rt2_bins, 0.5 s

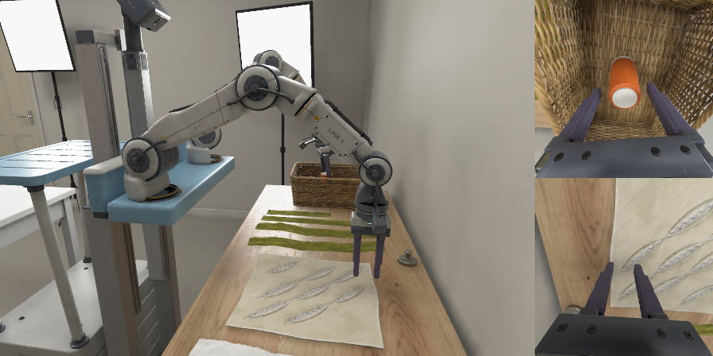R 808 -228 947, 0 0 -100, -100 2 0, 34. L 710 417 979, 16 4 -99, -23 97 1, 76. Camera 713 -944 1374, -18 94 -28, 98 18 -1

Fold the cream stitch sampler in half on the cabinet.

0 131 129 100 128 128 130 148 106 119 206 128 128 128 12
